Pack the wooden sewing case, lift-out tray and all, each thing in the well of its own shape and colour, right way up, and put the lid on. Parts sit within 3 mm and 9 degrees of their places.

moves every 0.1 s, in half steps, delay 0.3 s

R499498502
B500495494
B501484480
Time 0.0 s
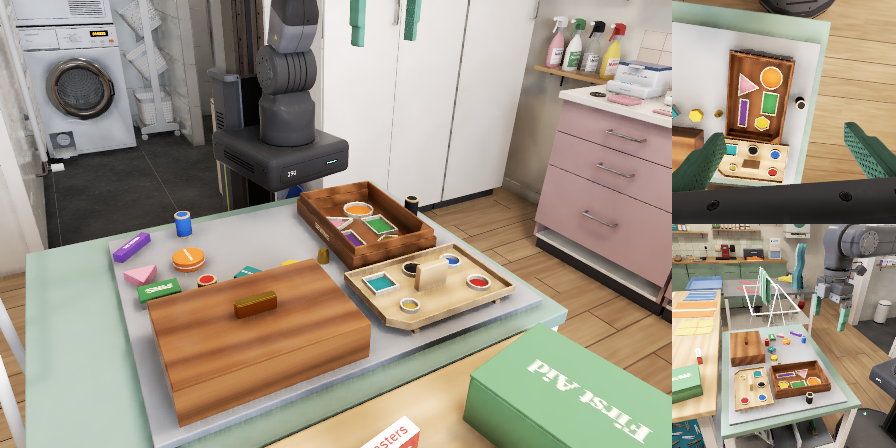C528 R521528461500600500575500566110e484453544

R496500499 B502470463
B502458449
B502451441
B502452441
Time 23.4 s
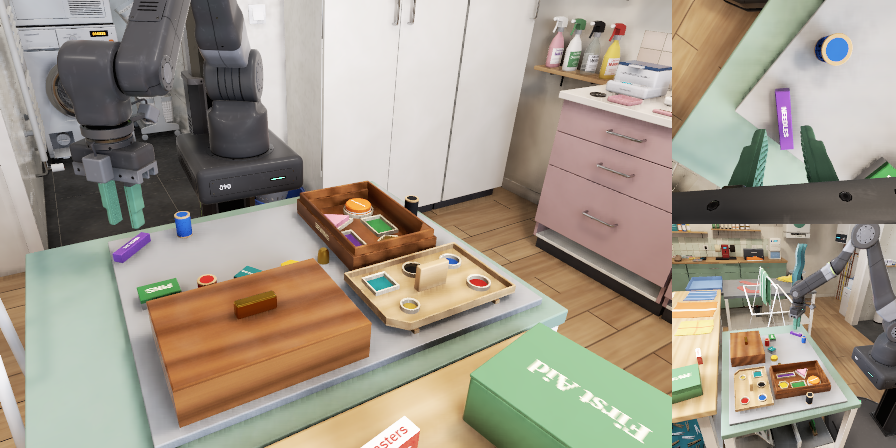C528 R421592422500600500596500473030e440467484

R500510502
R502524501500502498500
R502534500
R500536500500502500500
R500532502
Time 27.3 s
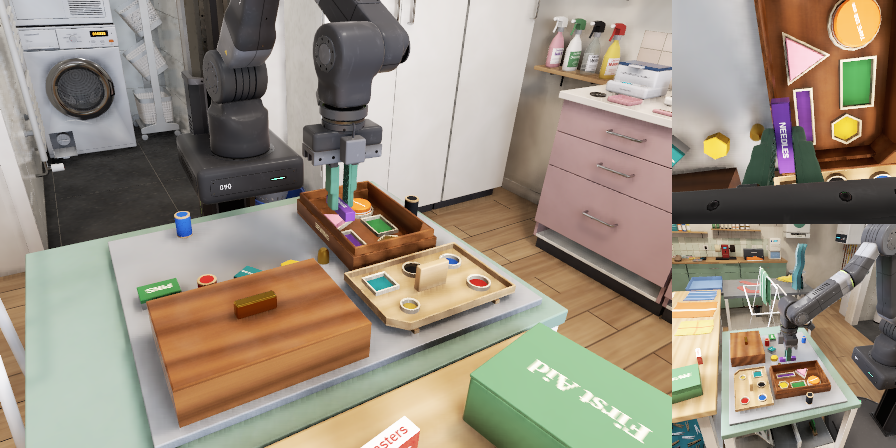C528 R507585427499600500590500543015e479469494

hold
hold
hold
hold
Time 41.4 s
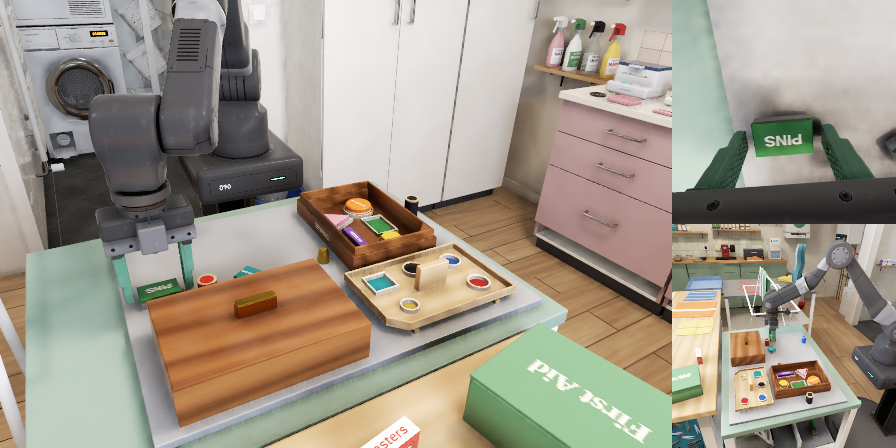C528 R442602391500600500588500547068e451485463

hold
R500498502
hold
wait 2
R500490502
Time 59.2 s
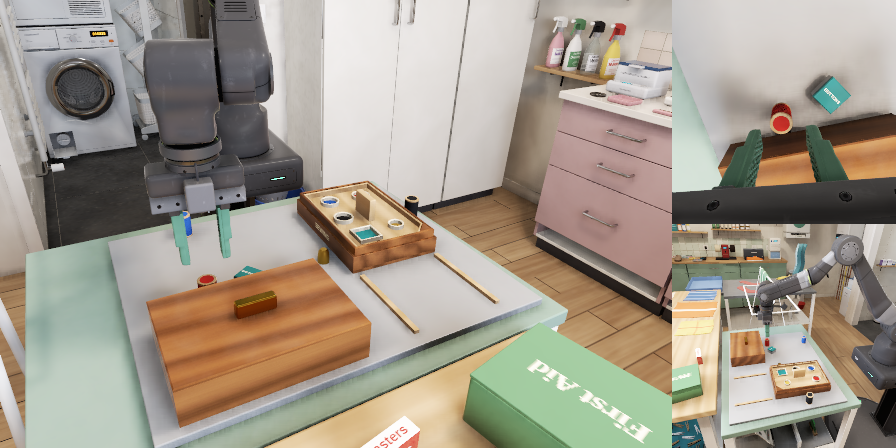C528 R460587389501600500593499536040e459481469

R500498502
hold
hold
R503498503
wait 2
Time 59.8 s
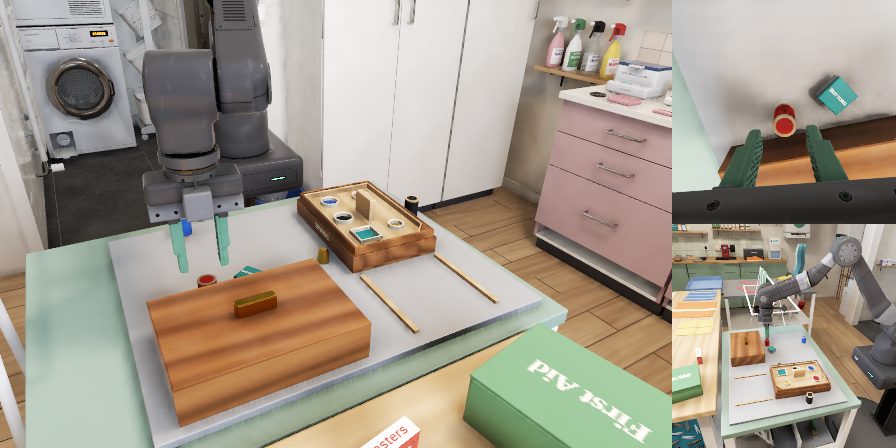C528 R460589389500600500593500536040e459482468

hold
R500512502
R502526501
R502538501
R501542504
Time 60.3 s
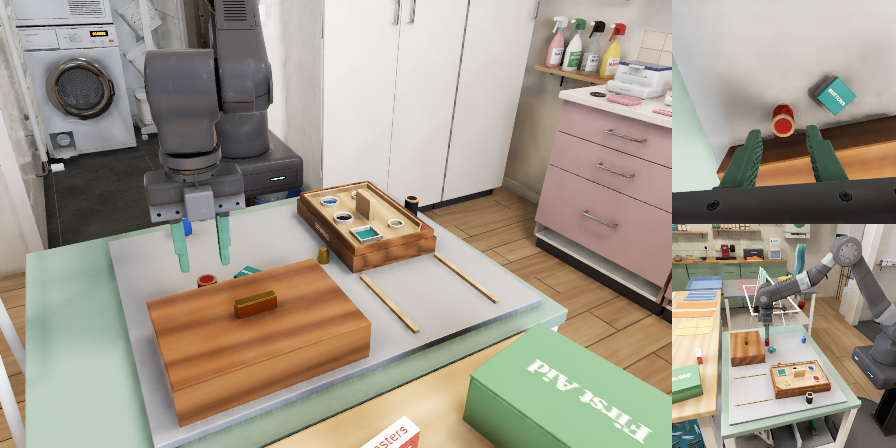C528 R460588389500600500593500536040e459481468

R499536504
R499524502
R500510502
R500502502
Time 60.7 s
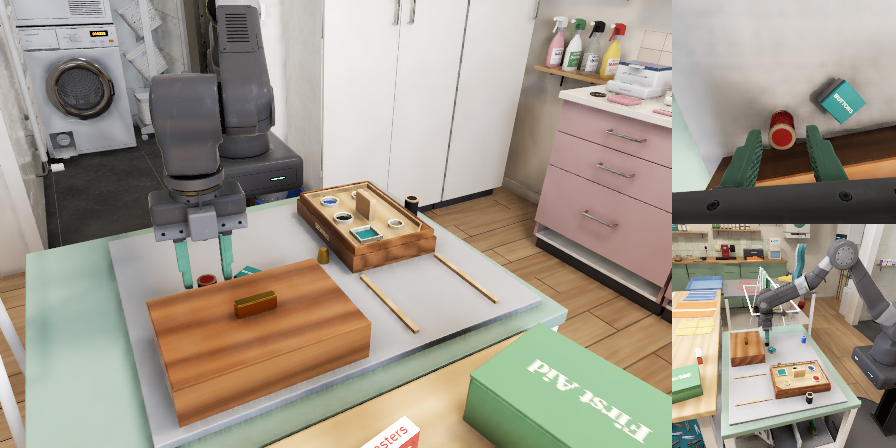C528 R460595389500600500593500536040e460485465

hold
R500498502500500500478
hold
hold
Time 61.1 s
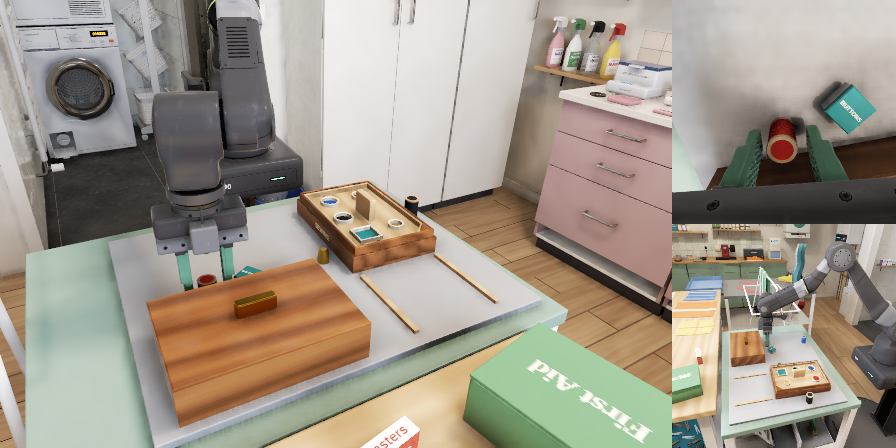C528 R460600389501600500593500536040e460486464

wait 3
R500496502
R500482502500500500494
R503462505
R510438516
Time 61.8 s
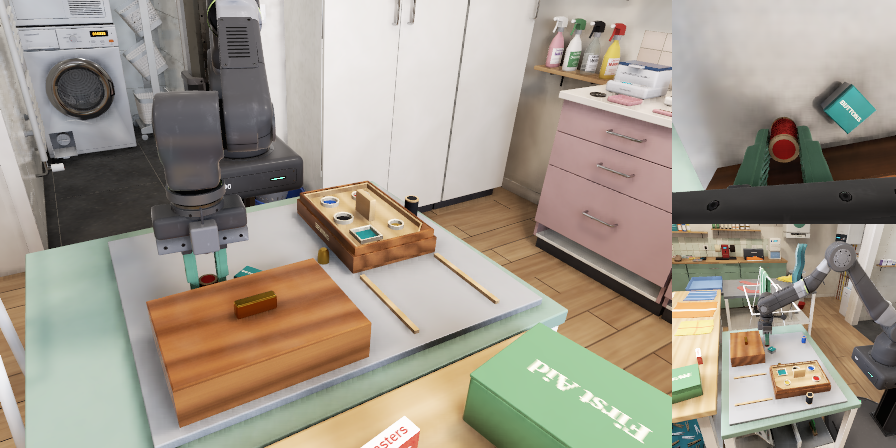C528 R460600389501600500593499536024e460486464

R520424530
R536424547
R548434562
R557448575
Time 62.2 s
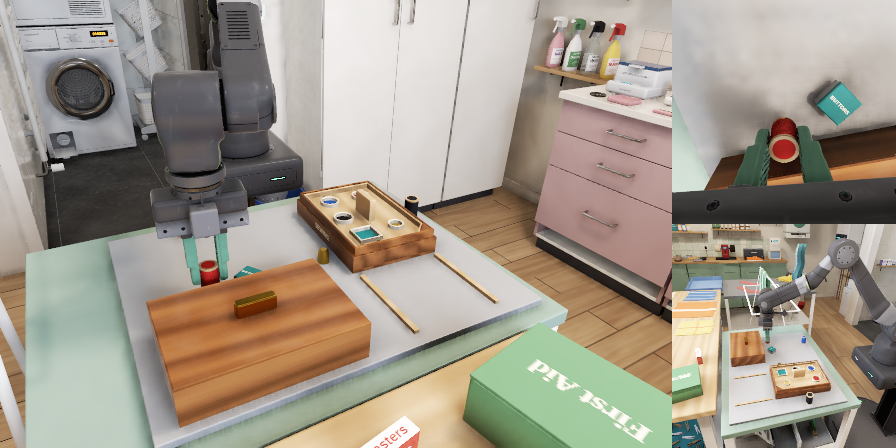C528 R461592390501600500593499536024e460482468

R561464582
R563476583
R565484583
R566490585
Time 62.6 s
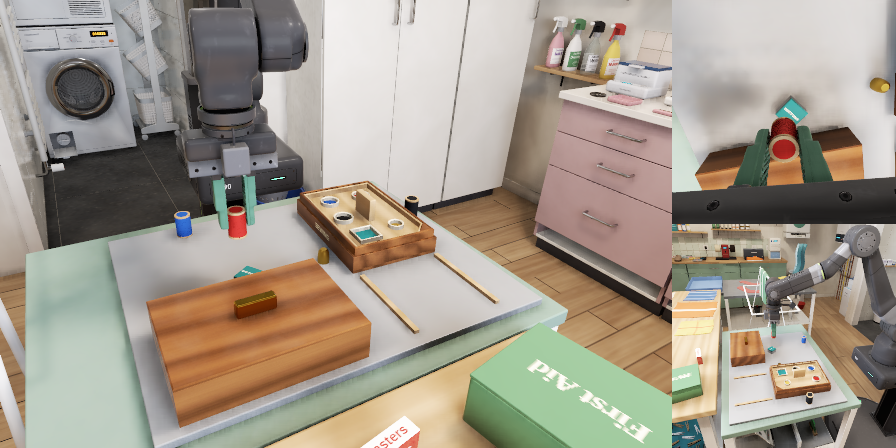C528 R471578403500600500593500536024e463471482

R564494585
R564498585
R564502585
R564504587
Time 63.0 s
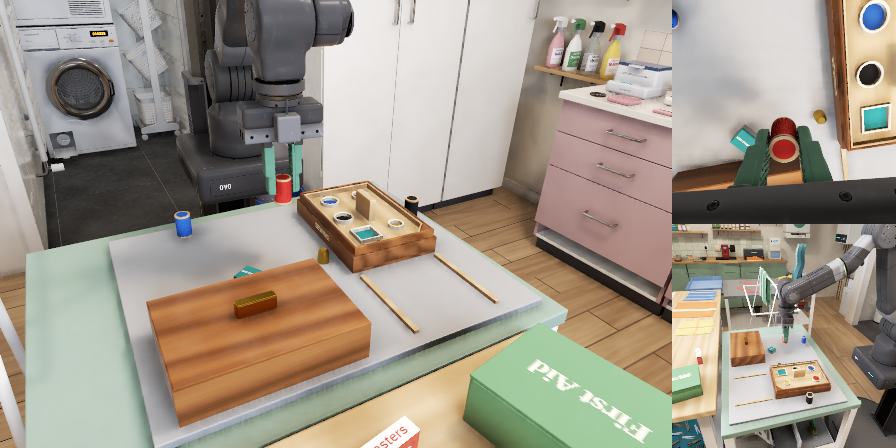C528 R483575419500600500593500536024e466464496

R564506585
R563512583
R561520580
R550528568
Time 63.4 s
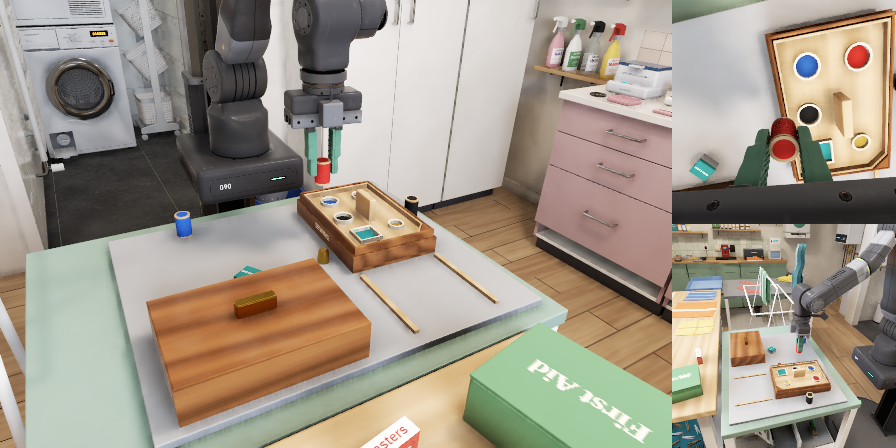C528 R499575440500600500593500536024e470460507

R537534551
R521534528
R507528511
R500516502500500500500
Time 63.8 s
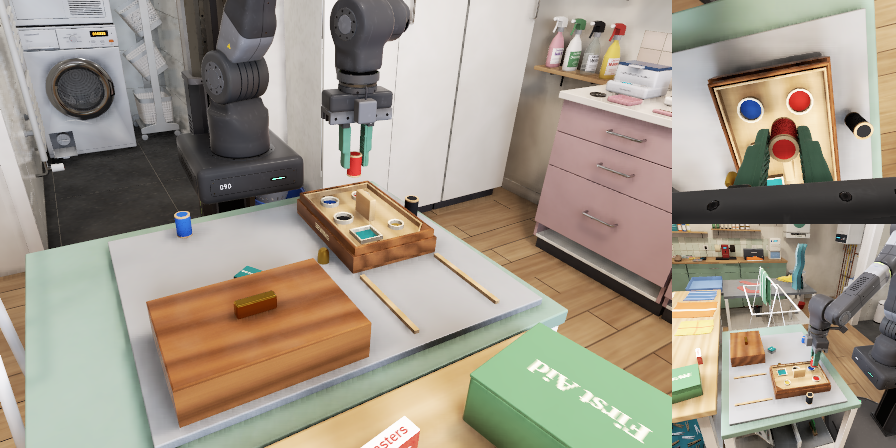C528 R512579457500600500593500536024e474459514

hold
hold
hold
hold
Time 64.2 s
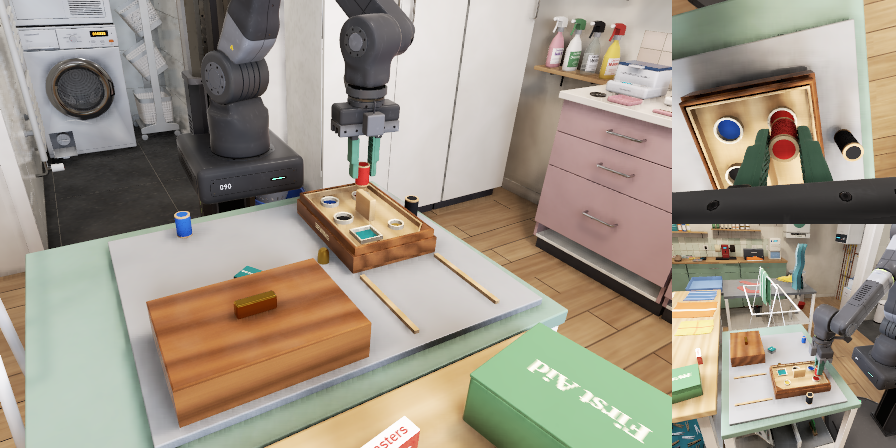C528 R515585460500600500593500536024e478460513

hold
R496500499
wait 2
R498498500
hold
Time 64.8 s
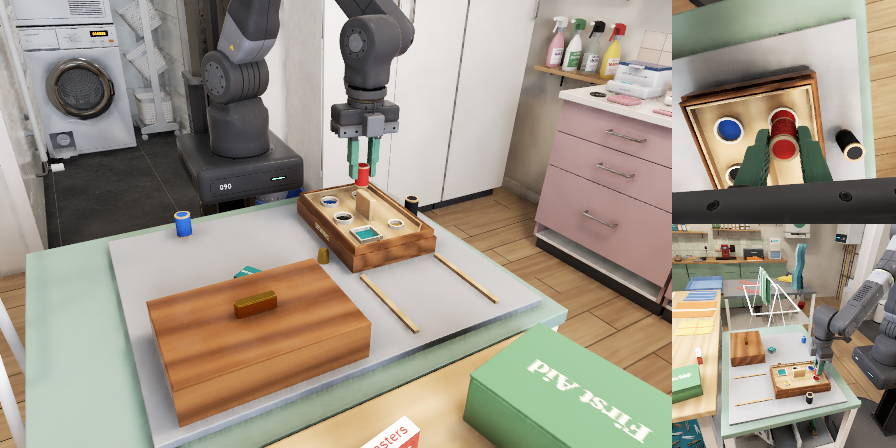C528 R515586460500600500593500536024e478460513

R498500500
R499508502
R499516502
R498518500
R498518500
R500516500
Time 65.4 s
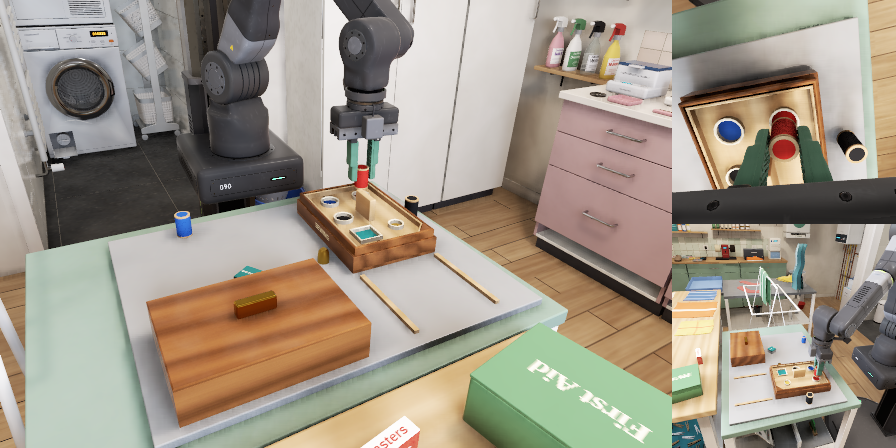C528 R515587460500600500593500536024e478461513

R500514500
R498508500
R498504500500500500515
R499500502500500500507
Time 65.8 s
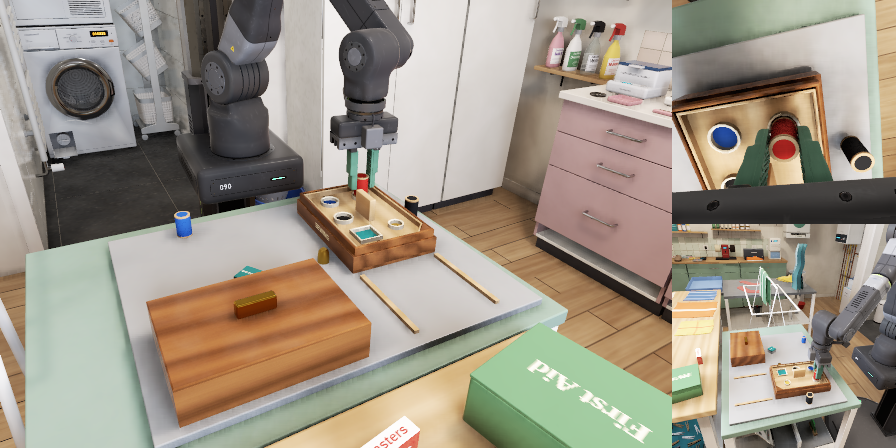C528 R515591460500600500593500536024e481462510

hold
hold
R498500500
hold
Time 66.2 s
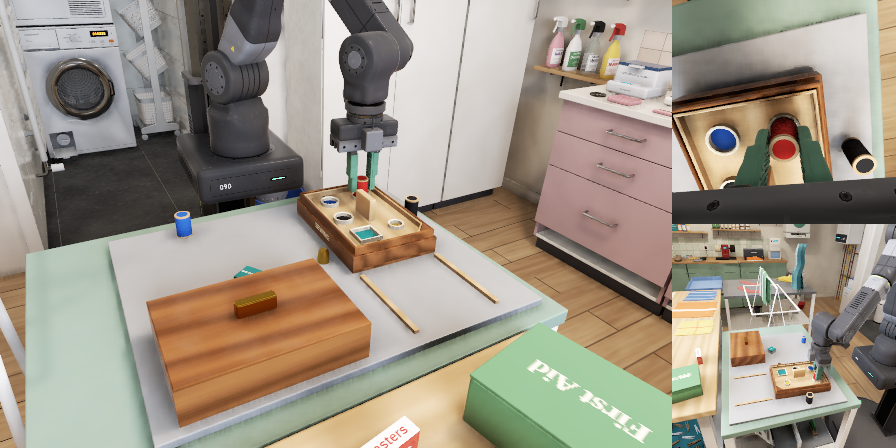C528 R515592460500600500593500536025e481463510

R498496500
R498480500
R498464500500500498509
R489452498
R474448494
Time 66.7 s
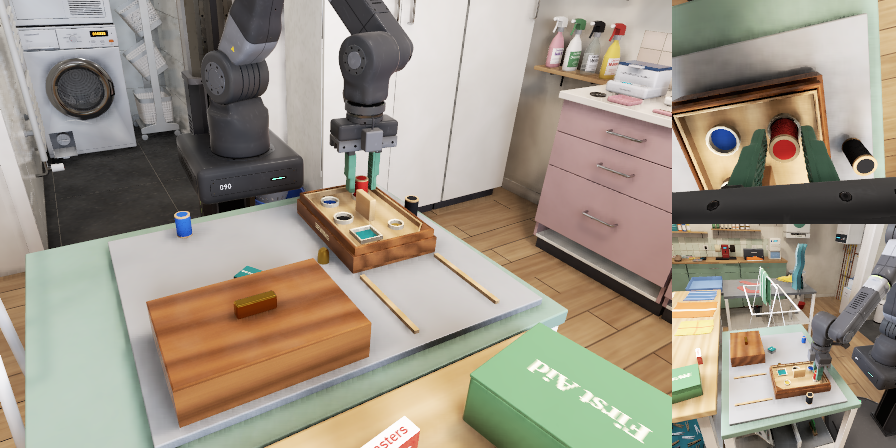C528 R514591460500600500593500536031e481463510

R443458485500502502500
R416472477500506502500
R400484471500506500500
R396492470500506500500
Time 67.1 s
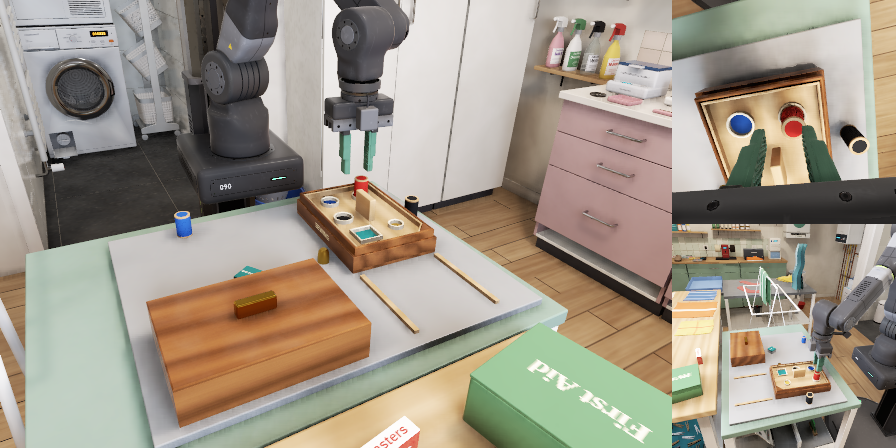C528 R512582459501600500593499536033e475459514

R394498470500508500500
R395500468499508502500
R393500468499508502500
R393500468500508502500
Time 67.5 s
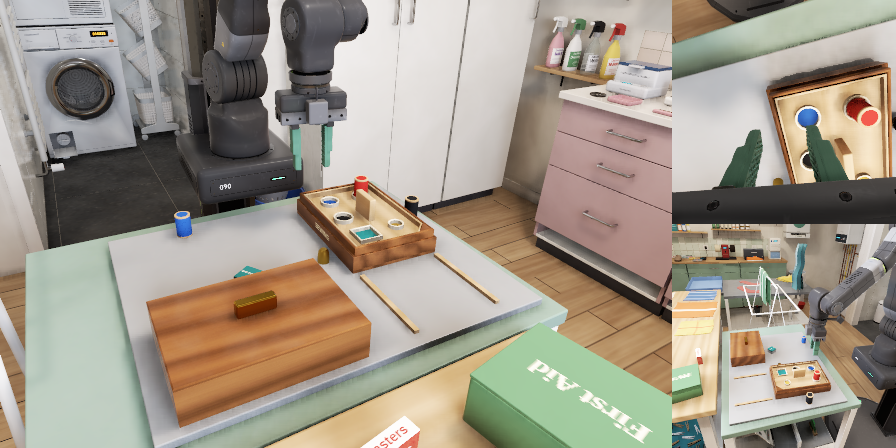C528 R489578452501600500595499532040e465456514

R395504468500508500500
R395508468498508500500
R396512470499508502500
R400520471499506502500
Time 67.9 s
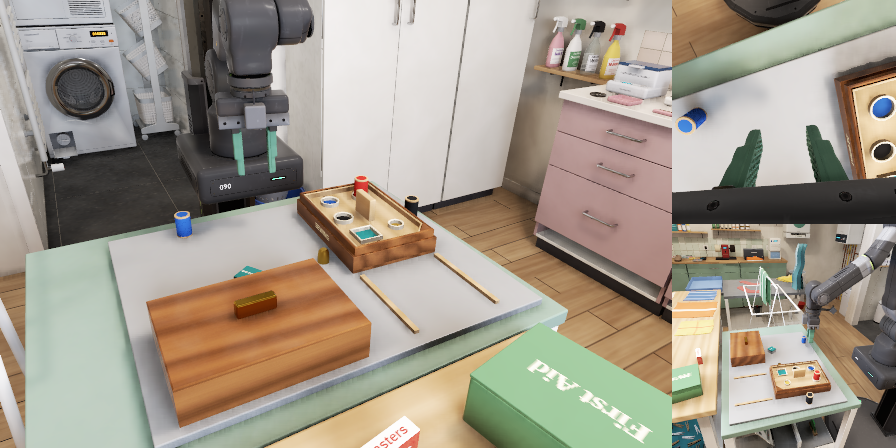C528 R466579445501600501597499526040e457456511

R418530475500504502500
R438536480500504502500
R465536490
R487530497
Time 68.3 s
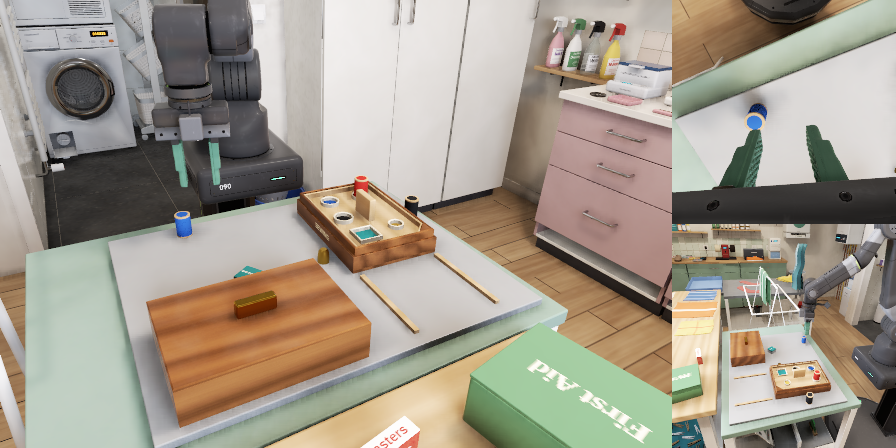C528 R444582438501600500598499521040e450457504

R498518500
hold
hold
hold
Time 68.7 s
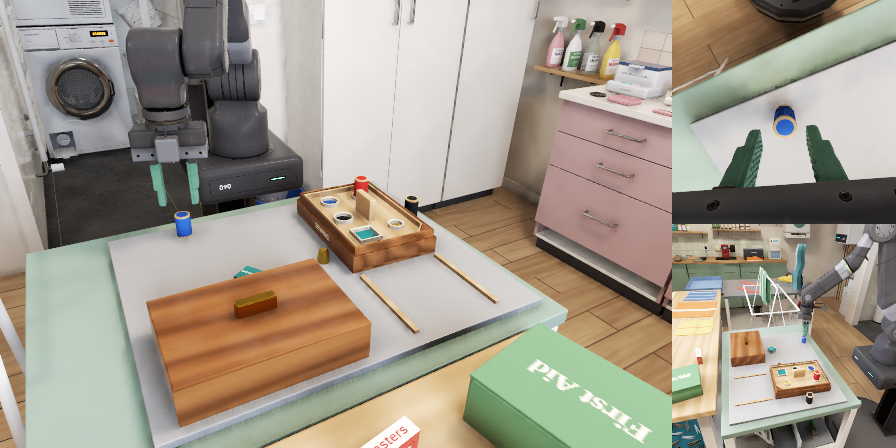C528 R438589436500600500598500519040e448461496

hold
hold
R503498503
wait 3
R502512501
